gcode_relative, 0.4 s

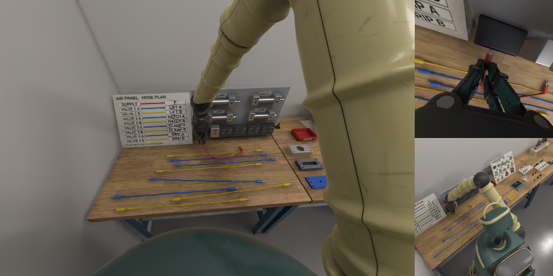R 680 93 87, 5 1 -100, 17 -98 0, 12. Head 6 43. Camera 132 8 609, 73 7 -68, 10 -100 0

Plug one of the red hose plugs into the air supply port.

G91 G1 X2.2 Y1.2 Z0.1 A0.0 B0.0 C0.0 S0.4
